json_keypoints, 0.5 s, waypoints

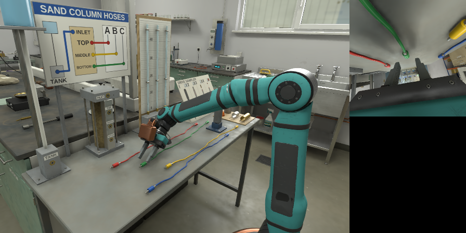R 622 162 859, -5 77 -64, -100 -7 0, 40. Base. Camera 26 725 1371, 57 -74 -36, -78 -62 4
{"arm": {"points": [627.7, 70.0, 936.0, 651.4, 164.0, 859.2, 591.6, 159.7, 858.9]}, "base": [0.0, 0.0, 0.000]}

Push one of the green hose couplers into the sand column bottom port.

{"arm": {"points": [626.4, 69.3, 911.4, 650.8, 163.1, 834.6, 590.9, 159.4, 834.4]}, "base": [-0.1, 0.2, 0.000]}
